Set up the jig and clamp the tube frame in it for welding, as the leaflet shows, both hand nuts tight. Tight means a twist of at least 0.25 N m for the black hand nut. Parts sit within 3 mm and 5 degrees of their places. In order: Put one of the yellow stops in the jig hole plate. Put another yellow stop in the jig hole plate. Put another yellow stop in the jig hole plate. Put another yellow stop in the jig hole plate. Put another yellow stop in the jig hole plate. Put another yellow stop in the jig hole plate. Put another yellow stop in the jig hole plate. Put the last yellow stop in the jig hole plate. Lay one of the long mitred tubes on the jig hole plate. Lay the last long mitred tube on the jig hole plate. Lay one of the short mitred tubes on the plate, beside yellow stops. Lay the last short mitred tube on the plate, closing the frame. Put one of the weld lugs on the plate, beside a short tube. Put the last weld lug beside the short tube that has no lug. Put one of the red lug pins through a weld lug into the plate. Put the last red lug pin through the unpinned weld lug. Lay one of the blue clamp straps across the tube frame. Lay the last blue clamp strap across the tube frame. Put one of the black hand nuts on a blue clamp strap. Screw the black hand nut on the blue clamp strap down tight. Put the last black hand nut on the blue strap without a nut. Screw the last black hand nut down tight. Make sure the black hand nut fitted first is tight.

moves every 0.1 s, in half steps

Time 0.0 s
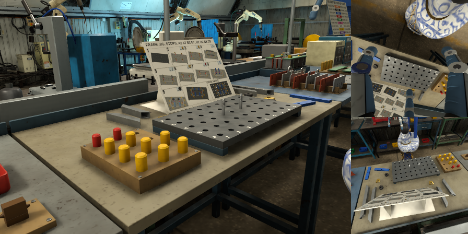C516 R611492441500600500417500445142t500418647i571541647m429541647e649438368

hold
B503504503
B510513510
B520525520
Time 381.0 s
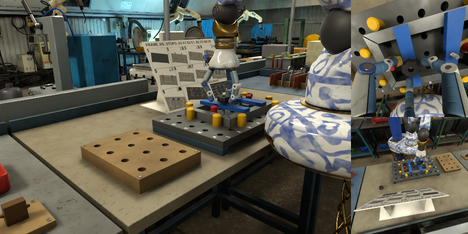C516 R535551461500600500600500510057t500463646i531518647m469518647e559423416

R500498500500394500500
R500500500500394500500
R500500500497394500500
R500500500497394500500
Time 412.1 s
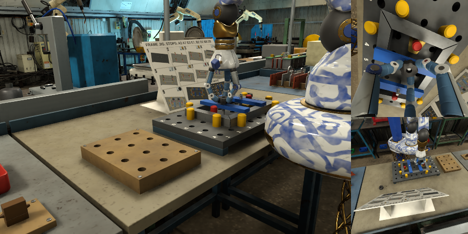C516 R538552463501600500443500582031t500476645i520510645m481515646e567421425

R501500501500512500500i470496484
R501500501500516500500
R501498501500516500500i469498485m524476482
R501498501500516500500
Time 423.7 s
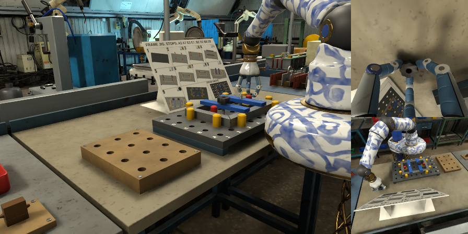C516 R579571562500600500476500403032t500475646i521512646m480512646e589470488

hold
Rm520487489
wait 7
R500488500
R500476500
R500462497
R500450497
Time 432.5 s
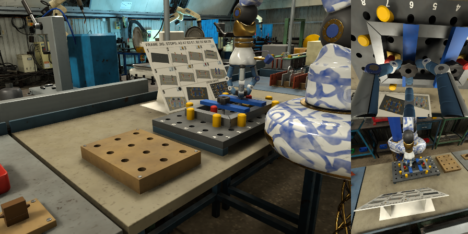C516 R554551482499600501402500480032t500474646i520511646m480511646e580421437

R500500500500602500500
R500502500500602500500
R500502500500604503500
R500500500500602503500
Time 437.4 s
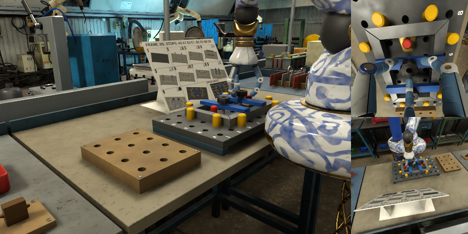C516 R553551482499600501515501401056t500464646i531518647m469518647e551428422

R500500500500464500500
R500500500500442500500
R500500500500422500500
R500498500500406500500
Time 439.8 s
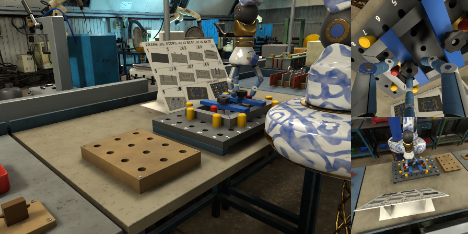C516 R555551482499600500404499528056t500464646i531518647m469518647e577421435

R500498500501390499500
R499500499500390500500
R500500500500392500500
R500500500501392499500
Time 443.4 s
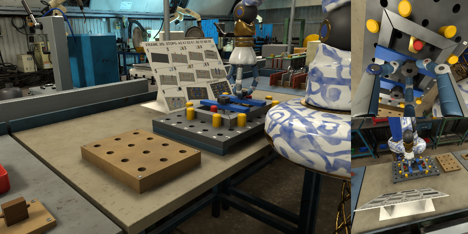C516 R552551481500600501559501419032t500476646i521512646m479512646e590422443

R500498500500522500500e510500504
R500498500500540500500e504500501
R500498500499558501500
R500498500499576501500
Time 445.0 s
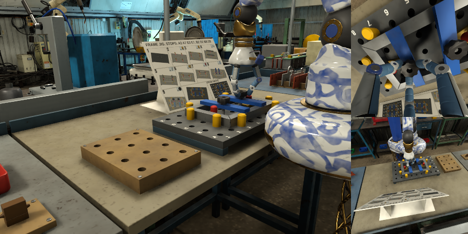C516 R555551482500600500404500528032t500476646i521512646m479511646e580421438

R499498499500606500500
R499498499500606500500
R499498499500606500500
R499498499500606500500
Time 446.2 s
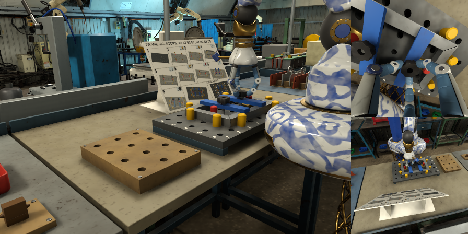C516 R554551479499600500584501554032t500476646i520512646m479512646e572421433

R500498500500606500500
R500498500500606500500
R500498500500606500500
R500498500500606500500
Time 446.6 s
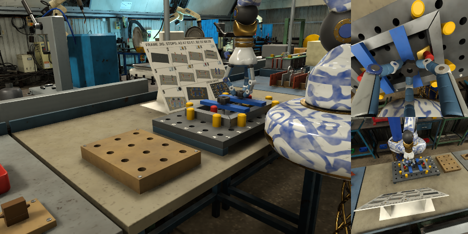C516 R553551480499600500598501481032t500476646i521512646m479512646e568422431

R500498500500606500500m523489488
R500498500500606500500
R500498500500606500500
R500500500500596500500
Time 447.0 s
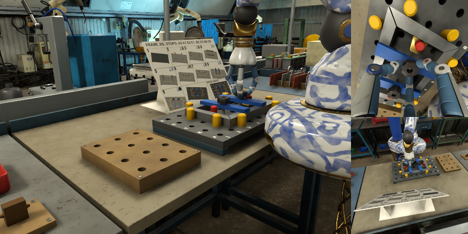C516 R552551481499600501558501419032t500476646i521512646m479512646e563423429

R500500500500584500500e461512480
R500498500500564500500e455516478
R500498500500546500500e457516479
R500500500500528500500e471512487
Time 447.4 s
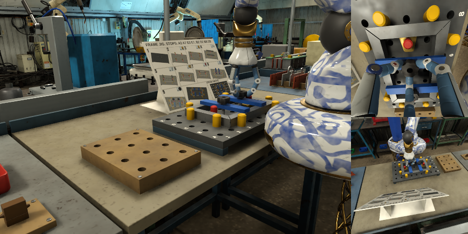C516 R552551482500600501513501401032t500476646i521512646m480512646e555426425

Re487506493
hold
R500498500500500500500
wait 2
Rt500513494i482490491m516492492
Rt500504499i495497498m505498498
Rt500499500i501500500m499500500e494502495
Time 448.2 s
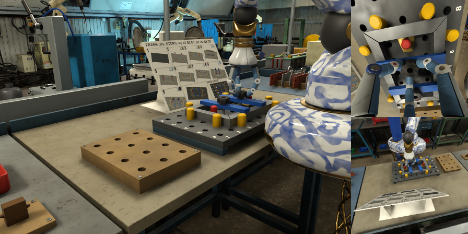C516 R552551482500600501507501400033t500476646i522512646m479512646e553427424

Rt500499500i501500500m499501500
Rt500498500i501501500m499501500
Rt500498500i501501500m498501500
Rt500494500i505503500m495503500
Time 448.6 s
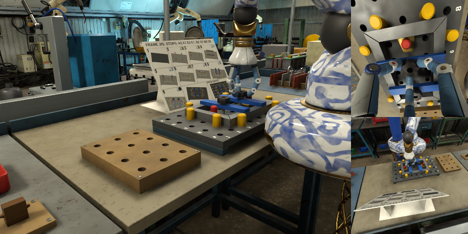C516 R552551482500600501507501400039t500473646i524513647m477514646e552427423

Rt500491500i508505500m492505500
hold
Ri504503500
hold
Rm499500500
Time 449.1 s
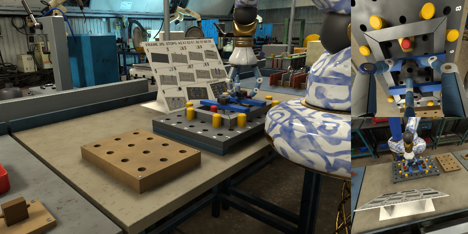C516 R552551482500600501507501400056t500464646i531518647m469518646e552427423

hold
R501498499e494502497
Re490504493
hold
R500498500e490506493
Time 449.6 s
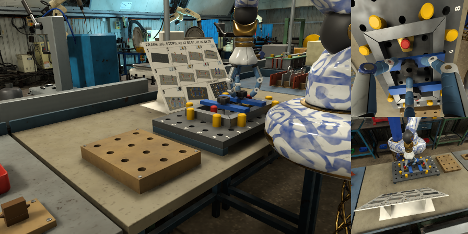C516 R552551482500600501507501400056t500464646i532518647m469518646e551428423

Re486508492
R501498499500496500500
R501500499500482500500
R501500499500464500500
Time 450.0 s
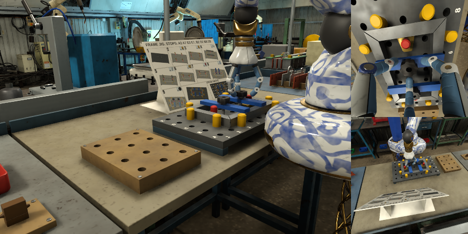C516 R553551481500600501513501401056t500464646i532518647m469518646e550428422

R500500500500442500500
R499500501500422500500
R500500500500406500500
R500500500500396500500
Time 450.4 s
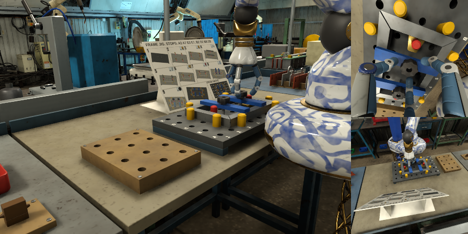C516 R552551480499600500561500421056t500464646i532518647m469518646e555426424

R500498500500392500500
R500498500500390500500
R500500500500390500500
R500500500500390500500
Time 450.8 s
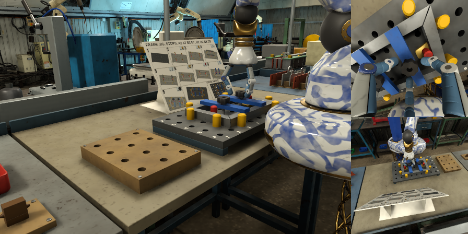C516 R553551479500600500599500487056t500464646i532518647m469518646e562423428

R500498500500390500500
R500498500501390501500
R500500500500390500500
R500500500500390500500
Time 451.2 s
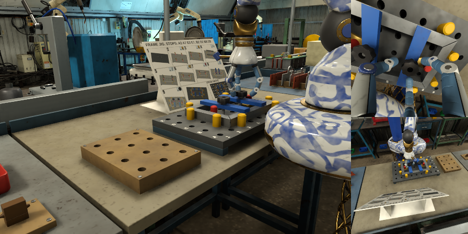C516 R554551479500600500579500562056t500464646i532518647m469518646e567422430

R500500500500392500500
R500500500500390500500
R500500500500392500500
R500500500500390500500
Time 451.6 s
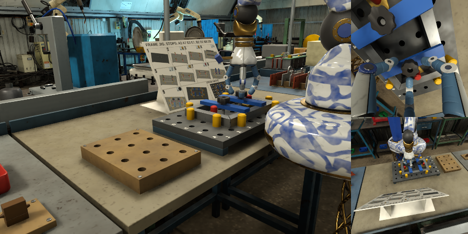C516 R555551480500600500512500599056t500464646i532518647m469518646e571421432

R500498500500392500500
R500498500500390500500
R500498500500390500500
R500500500500390500500
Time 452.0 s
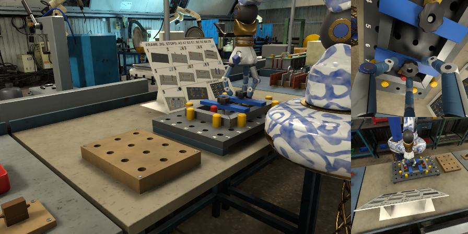C516 R556551481500600500438500578056t500464646i532518647m469518646e574421434

R500500500500390500500
R500500500500390500500
R500500500501392499500
R500500500501392499500
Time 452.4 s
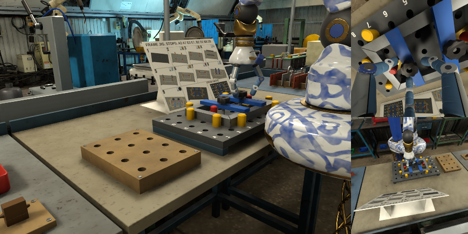C516 R555551482500600500401500511056t500464646i532518647m469518646e577421435

R500500500500390500500
R500498500500390500500
R500498500500390500500
R500500500500392500500
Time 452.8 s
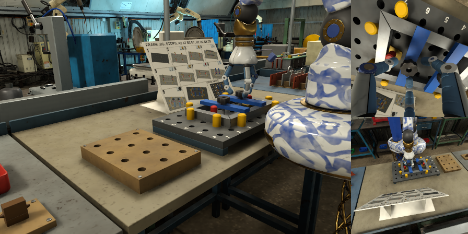C516 R554551482500600500422500437056t500464646i532518647m469518646e580421437

R500500500500390500500
R500500500501390499500
R500500500501392499500
R500500500500392500500
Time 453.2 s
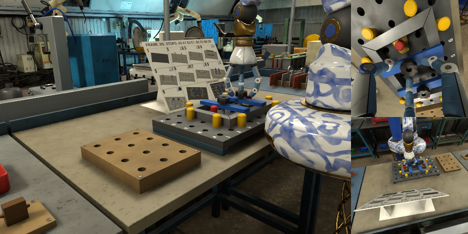C516 R553551482500600501490501400056t500464646i532518647m469518646e582421439

R500500500500402500500
R500500500500416500500e523502513
R500500500500434500500e529504516
R501500501500454500500e526504513
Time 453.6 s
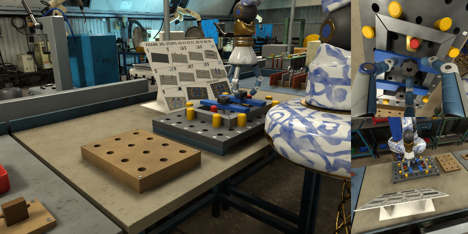C516 R552551481500600500550500413056t500464646i532518647m469518646e587421441

R500500500500476500500e513502507
Re506500503
hold
hold
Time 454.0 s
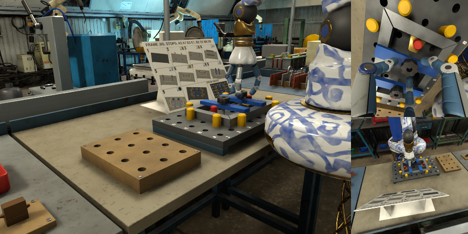C516 R552551481500600500559500419056t500464646i532518647m469518646e589422442

Rt500503500i497498500m503499500
Rt500505500i495497500m504498500
hold
Rt500504500i495497500m504498500
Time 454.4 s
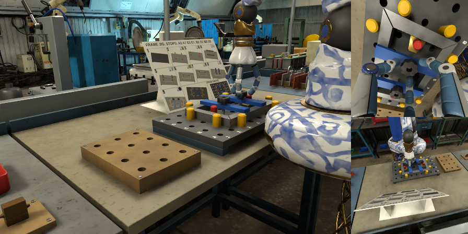C516 R552551481500600500559500419047t500469646i527516647m473516646e589422442

Rt500504500i495497500m504498500
Rt500504500i495497500m504498500
Rt500504500i495497500m504498500
Rt500504500i498499499m504498500
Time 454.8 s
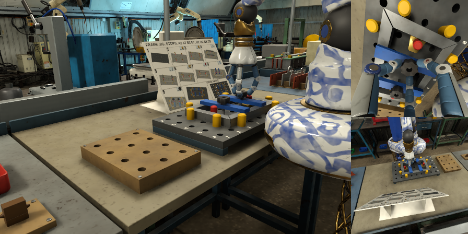C516 R552551481500600500559500419038t500473647i523513647m477514646e589422442

Rt500499500i500500499m504498500
R499502499m504498500e507500507
Rt500501500i499499500m500499500e509502508
Rt500510497i488493496m509494496
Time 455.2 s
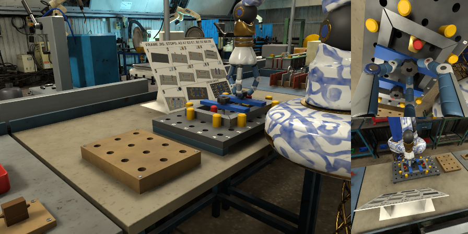C516 R552551481500600500559500419036t500473647i523513647m479512647e590422443

Rt500517494i480489491m517490491
Rt500515494i482490491e509502505
R499500499500502500500
R499500499499514501500t500515494i481489491m517490491e510502507
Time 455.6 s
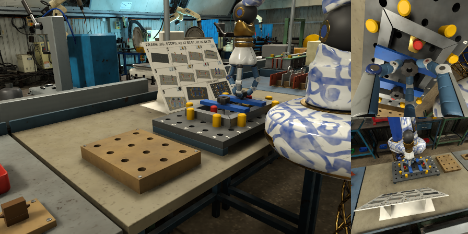C516 R552551481500600500557500418033t500475646i522512646m481512646e591422444

R499500499500530500500e509500505
R499500499500550500500t500517493i477489489m519488489
R499500499500568500500t500519492i475488487m521486488
R500500500500586500500m521486487
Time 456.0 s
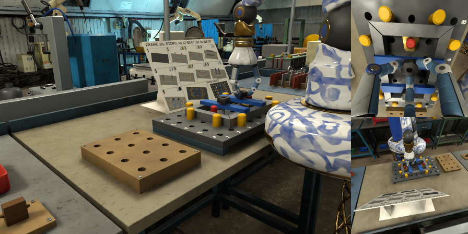C516 R552551481500600501522501402032t500475646i522512646m481512646e591422444

R500500500500598500500
R499500499499604501500
R499500499499606501500
R499500499500606500500
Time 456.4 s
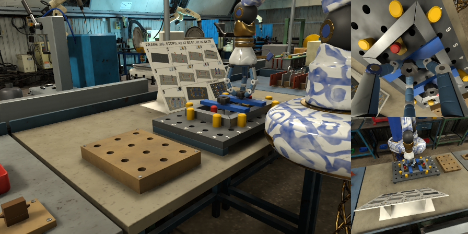C516 R553551482500600500449500414032t500475646i522512646m481511646e587422442

R499498499500606500500
R499498499500606500500
R500500500500606500500
R501500499499604501500
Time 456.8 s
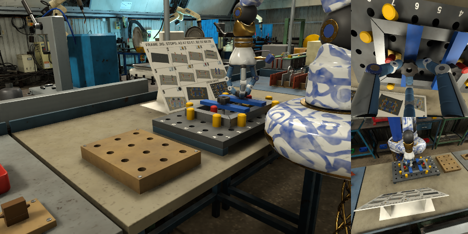C516 R554551483500600501404500472032t500475646i521512646m480511646e583421439

R501500499499606501500
R500500497500606500500
R499500499500606500500t500519491i476489487m523488487
R499500499500606500500
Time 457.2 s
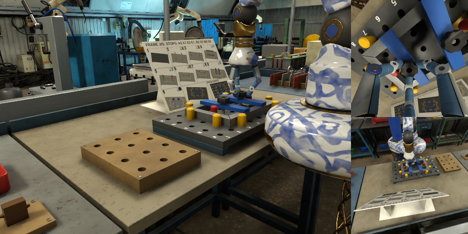C516 R555551482500600500411500546032t500475646i520512646m480511646e580421438

R499500499499606501500
R499500499499604501500
R499498499500604500500
R500500500500606500500
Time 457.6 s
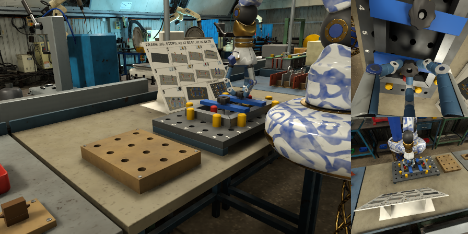C516 R556551481500600500467500594032t500476646i520513646m479512646e577421436

R500500500500606500500e493500496
R500500500500606500500
R500500500500606500500
R501500499500606500500
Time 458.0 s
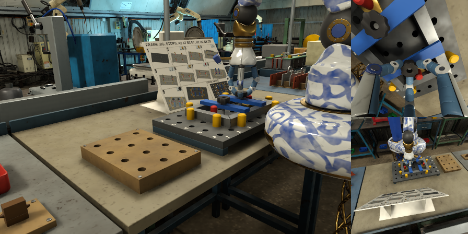C516 R555551480500600500541500591032t500476646i520513646m480512646e575421435

R501500499500606500500
R501500499500606500500
R500500497500606500500
R500500497500606500500
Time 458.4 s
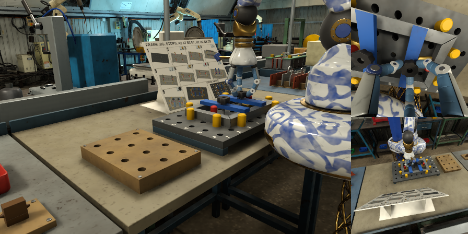C516 R554551479500600500593500537032t500476646i521513646m480512646e571421433

R501500499500606500500
R501500499500606500500
R500500497500604500500
R500500497500604500500
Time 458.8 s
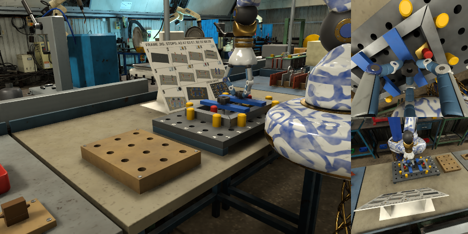C516 R553551480500600500593500463032t500476646i521513646m480512646e567422431

R500500497500606500500
R500498497500606500500
R500498497500602500500
R500500497500592500500t499518492i475489486m523487487
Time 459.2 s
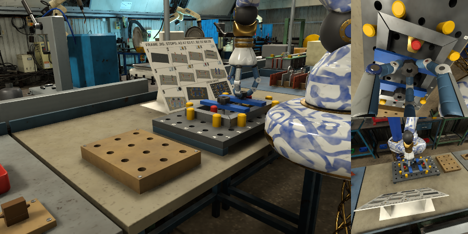C516 R552551481500600500543500410032t500476646i521512646m480512646e562423428

R500500497500576500500e461512480
R500500497500556500500e457516479
R499500499500538500500e462514482
R499498499500520500500e480508490
